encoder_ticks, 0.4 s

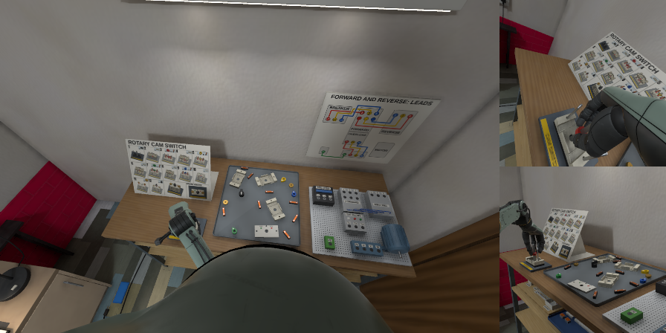R joints -51 -1 100 -6 -62 10, 392 383 70, 0 0 -100, 75 66 0, 15, tips 20 40 148, 28 73 150, 5 76 150, -16 69 145. Torso joints 844. Base. Camera 103 15 953, 60 13 -79, 21 -98 0
1470,2032,3185,1979,1342,2165,15,20,40,148,28,73,150,5,76,150,-16,69,145,844,0,0,2048

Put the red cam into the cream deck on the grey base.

1471,2031,3146,1977,1383,2170,0,20,46,146,28,71,150,6,71,148,-16,69,145,844,0,0,2048
